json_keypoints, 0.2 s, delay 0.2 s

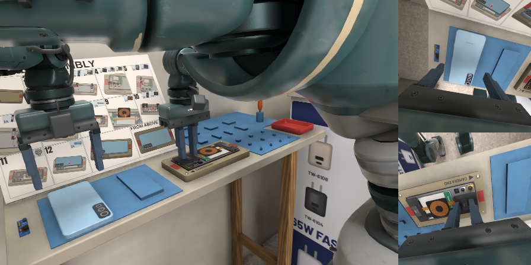R 362 87 38, 0 0 -100, -1 100 0, 21. L 362 341 74, 0 0 -100, 1 -100 0, 92. Base. Camera -116 395 271, 77 -56 -31, -60 -80 -6
{"right": {"points": [362.4, 86.6, 157.8, 362.6, 66.5, 37.7, 362.2, 107.7, 37.9]}, "left": {"points": [361.5, 340.3, 193.9, 362.1, 285.0, 73.7, 361.3, 396.5, 74.2]}, "base": [0.0, 0.0, 0.000]}

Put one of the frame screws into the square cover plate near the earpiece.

{"right": {"points": [360.5, 79.0, 166.4, 360.5, 63.4, 46.3, 360.2, 95.6, 46.5]}}
